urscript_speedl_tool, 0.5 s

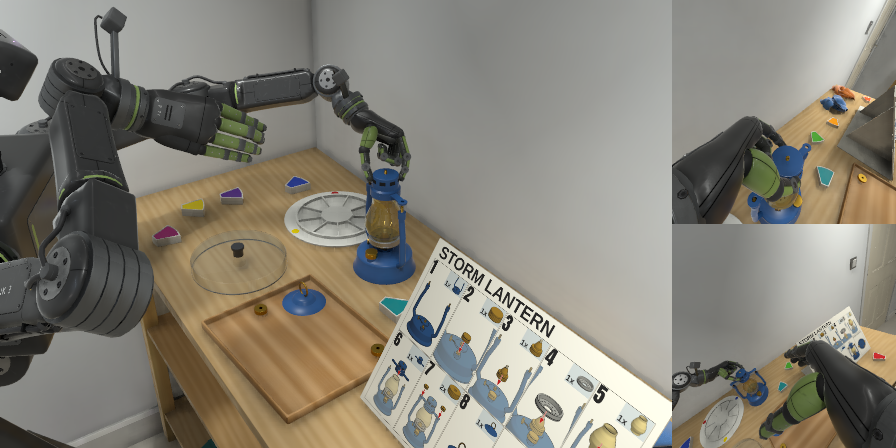R -173 418 945, 28 60 75, 94 -2 -34, 96, tips 15 -12 123, 21 106 124, 4 106 125, -13 107 122, -28 104 102. L 84 654 1232, 0 75 -66, -100 0 0, 30, tips 16 -15 124, 15 -76 125, 6 -45 63, -10 -43 56, -22 -41 51. Base. Camera 870, -1 53 85, 100 2 0

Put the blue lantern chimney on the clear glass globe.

speedl(in_tool([0.000, 0.000, 0.000, 0.00, 0.00, 0.00]), a=5) # right
rq_move(0) # right
set_thumb([0.000, 0.000, 0.000]) # right
set_index([0.000, 0.000, 0.000]) # right
set_middle([0.000, 0.000, 0.000]) # right
set_ring([0.000, 0.000, 0.000]) # right
set_little([0.000, 0.000, 0.000]) # right
speedl(in_tool([-0.007, -0.003, 0.007, 0.00, 0.00, 0.00]), a=5) # left
rq_move(218) # left
set_thumb([0.000, 0.000, 0.000]) # left
set_index([0.000, 0.000, 0.000]) # left
set_middle([0.000, 0.000, 0.000]) # left
set_ring([0.000, 0.000, 0.000]) # left
set_little([0.000, 0.000, 0.000]) # left
set_base([0.000, 0.000, 0.000])
